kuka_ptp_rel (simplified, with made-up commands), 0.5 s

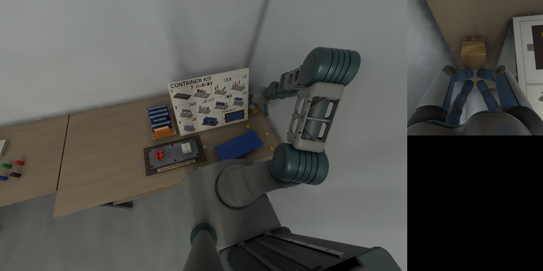R joints 92 -64 41 112 -11 -3 -64, 518 -331 60, 52 -5 -85, 67 64 37, 17, tips 0 -18 157, 18 0 158, 0 18 157, -18 0 158. Torso joints 583. Base. Head -17 62. Camera 2 144 786, 45 -14 -88, -29 -96 0

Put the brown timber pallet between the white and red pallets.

PTP_REL {A1 3.48, A2 -2.60, A3 -3.48, A4 7.26, A5 -0.21, A6 -3.66, A7 -1.09}
GRIP(18.4)
